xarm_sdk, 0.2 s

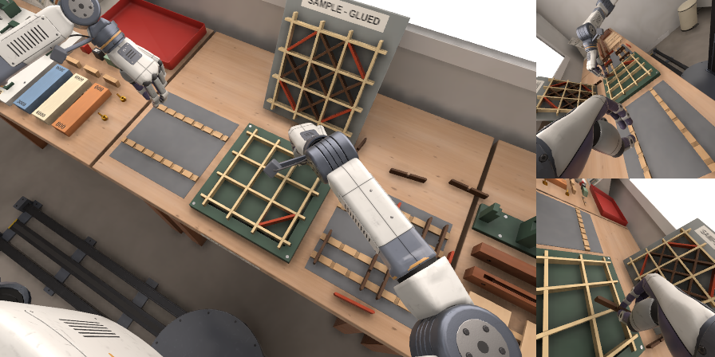R 615 -26 71, 5 6 -100, 69 72 8, 0, tips 15 38 124, 16 54 125, 7 44 66, -9 40 59, -20 38 54. L 550 349 138, 0 0 -100, -2 100 0, 17, tips 15 -31 124, 24 -62 125, 6 -62 125, -10 -40 66, -21 -39 59. Camera 262 -197 740, 36 27 -89, 52 -85 -5
right.set_servo_cartesian([614.5, -25.7, 70.9, 175.5, -0.5, 136.0])
right.set_gripper_position(0)
right.move_thumb(14.9, 37.9, 123.7)
right.move_index(16.3, 53.8, 125.2)
right.move_middle(6.5, 43.7, 66.1)
right.move_ring(-9.4, 39.8, 58.9)
right.move_little(-20.2, 38.2, 54.0)
left.set_servo_cartesian([550.2, 348.7, 138.5, -179.8, -0.1, -179.0])
left.set_gripper_position(146)
left.move_thumb(14.9, -30.8, 124.3)
left.move_index(23.8, -62.2, 125.2)
left.move_middle(6.5, -62.4, 124.7)
left.move_ring(-10.0, -39.9, 66.4)
left.move_little(-21.5, -39.2, 59.4)

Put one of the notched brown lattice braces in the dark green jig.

right.set_servo_cartesian([612.8, 2.1, 62.3, 175.1, -0.3, 129.4])
right.move_thumb(16.0, 48.0, 120.2)
right.move_index(17.6, 43.6, 121.2)
right.move_middle(6.4, 43.6, 65.8)
right.move_ring(-9.6, 40.0, 59.3)
right.move_little(-19.5, 38.0, 54.0)
left.set_servo_cartesian([550.2, 348.5, 138.4, -179.8, -0.1, -179.0])
left.set_gripper_position(145)
left.move_thumb(14.8, -30.9, 124.3)
left.move_index(23.9, -62.6, 125.4)
left.move_middle(6.5, -62.3, 124.8)
left.move_little(-21.1, -39.1, 59.0)
